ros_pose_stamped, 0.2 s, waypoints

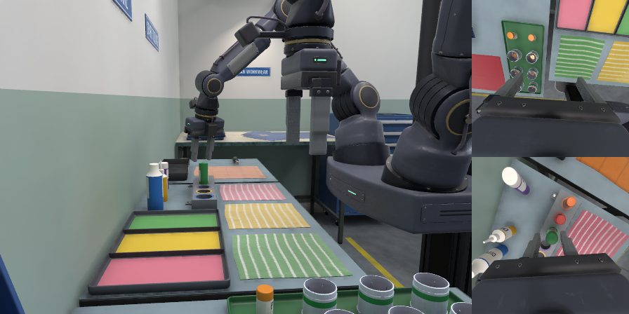R 529 -236 118, 11 -18 -98, -85 -52 0, 41. L 386 339 233, 0 0 -100, 0 -100 0, 110. Base. Camera 539 829 291, -11 -98 -16, -99 11 0
right_pose: {position: {x: 0.5294, y: -0.2363, z: 0.1178}, orientation: {x: 0.867, y: -0.487, z: 0.092, w: 0.050}}
right_gripper: {position: 0.0405}
left_pose: {position: {x: 0.3864, y: 0.3392, z: 0.2331}, orientation: {x: -1.000, y: 0.000, z: 0.001, w: 0.000}}
left_gripper: {position: 0.1100}
base: {forward: 0.0000, left: 0.0000, turn_left: 0.000}

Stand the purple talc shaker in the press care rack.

right_pose: {position: {x: 0.5770, y: -0.2615, z: 0.1378}, orientation: {x: 0.940, y: -0.325, z: 0.100, w: 0.033}}
right_gripper: {position: 0.0442}
left_pose: {position: {x: 0.3865, y: 0.3390, z: 0.2331}, orientation: {x: -1.000, y: 0.000, z: 0.000, w: 0.000}}
base: {forward: 0.0001, left: 0.0001, turn_left: 0.000}
